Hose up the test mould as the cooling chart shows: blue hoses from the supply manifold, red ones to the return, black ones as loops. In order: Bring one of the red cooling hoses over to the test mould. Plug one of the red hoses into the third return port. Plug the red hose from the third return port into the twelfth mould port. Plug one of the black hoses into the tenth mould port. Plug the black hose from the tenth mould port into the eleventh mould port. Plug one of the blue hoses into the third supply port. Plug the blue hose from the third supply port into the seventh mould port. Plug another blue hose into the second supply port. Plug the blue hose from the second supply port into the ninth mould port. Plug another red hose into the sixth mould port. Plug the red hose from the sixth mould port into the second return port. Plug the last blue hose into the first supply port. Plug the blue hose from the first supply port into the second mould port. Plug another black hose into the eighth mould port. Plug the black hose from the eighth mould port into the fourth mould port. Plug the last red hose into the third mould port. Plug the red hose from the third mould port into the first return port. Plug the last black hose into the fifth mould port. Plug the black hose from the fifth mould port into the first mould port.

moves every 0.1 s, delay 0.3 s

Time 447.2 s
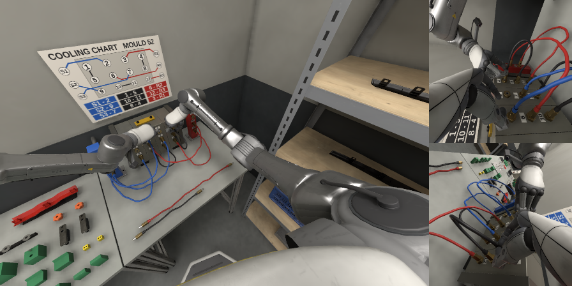C547 R441631391476592532417497444000t518539622i519560624m507549567r489547560e527604329 L414625372464567565427523435010t517468622i518430624m507453580r489456571e359553269

R499500502
R499499502
R499499501
R499498501
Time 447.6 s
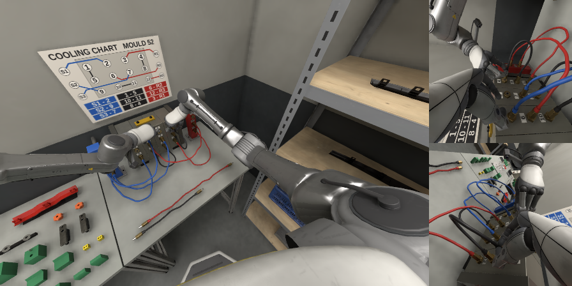C547 R440631391476592532417497444000t518539622i519560624m507549567r489547560e528602331 L414625372464567565427523435010t517468622i518430624m507453580r489456571e358554270

hold
R499499502
hold
R501499499
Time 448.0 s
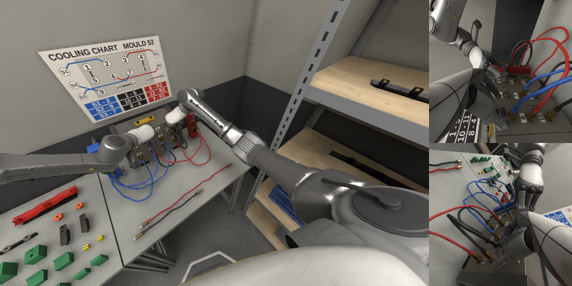C547 R440631392476592532417497444000t518539622i519560624m507549567r489547560e528601332 L414625372464567565427523435010t517468622i518430624m507453580r489456571e359554270

hold
R501500499
hold
hold
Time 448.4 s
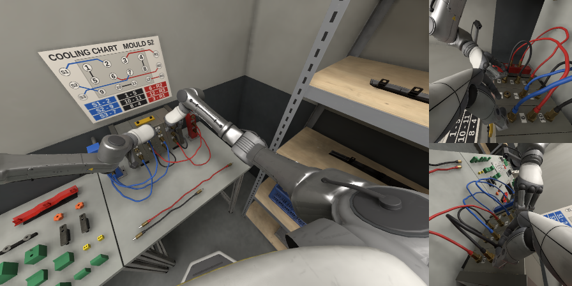C547 R439631392475592532417497444000t518539622i519559623m507549567r489547560e527601332 L414625372464567565427523435010t517468622i518430624m507453580r489456571e358554270

hold
Rt501511496i502490495
Rt501506498i501495498
Rt500499500i500501500
R501501498
R501502498
R501503498t500498500i500502500
R502503499t500498500
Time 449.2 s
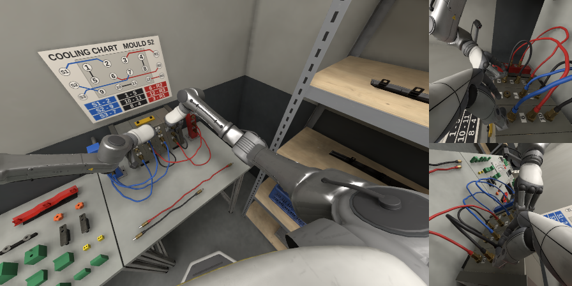C547 R440631392476592532417497444000t518539622i519560624m507549567r489547560e528601331 L414625372464567565427523435010t517468622i518430624m507453580r489456571e359554269

Rt499496500i499504500
Rt499496500
Rt500498500m500500501
Rt500501500i500502500m500499506r500498505
